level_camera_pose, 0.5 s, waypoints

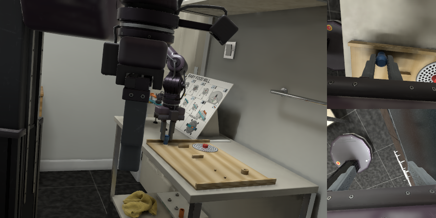R -22 110 356, 0 100 0, 3 0 -100, 110. L 55 323 1154, 0 100 0, 90 0 43, 23. Base. Camera 360, 2 18 98, 99 -13 0
R494528339500600500503500400110 L514581539500600500590500543023 B500500500

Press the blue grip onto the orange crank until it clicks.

R495528339 L512566544500600500590500543016
